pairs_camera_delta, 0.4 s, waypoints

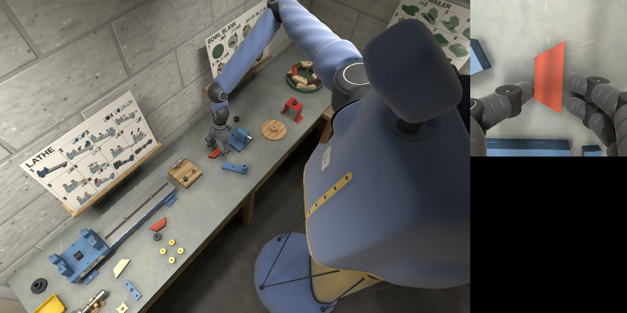R -88 -34 1480, -10 61 79, -72 -59 37, 36, tips 0 -29 177, 15 28 178, -15 31 178. Base. Camera 2106, 0 -54 -84

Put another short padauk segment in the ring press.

position x=+1 y=+1 z=+3 rotation rx=-0.3 ry=+0.3 rz=-0.1 grip=-23 thumb thumb_x=+0 thumb_y=+13 thumb_z=-3 index index_x=+0 index_y=-11 index_z=-2 middle middle_x=+0 middle_y=-13 middle_z=-2 | base forward=+0 left=+0 turn_left=+0.0
